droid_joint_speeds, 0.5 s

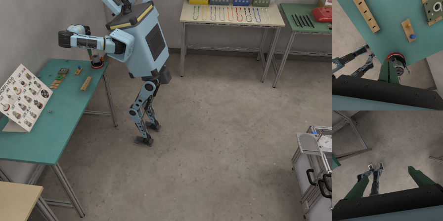R joints -11 117 19 135 98 -64 54, 330 -332 992, -1 1 -100, 0 -100 -1, 110. L joints 126 33 -111 118 -82 73 -39, 397 121 990, 0 0 -100, 86 -51 0, 2. Torso joints 467. Base. Camera -827 1626 2107, 25 -67 -70, -94 -34 -2

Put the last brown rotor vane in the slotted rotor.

[0.00, 0.00, 0.00, 0.00, 0.00, 0.00, 0.00, 0.00, -0.01, -0.31, 0.08, -0.25, 0.10, 0.01, 0.74, 1.00, 0.000, 0.000, 0.000, 0.000]
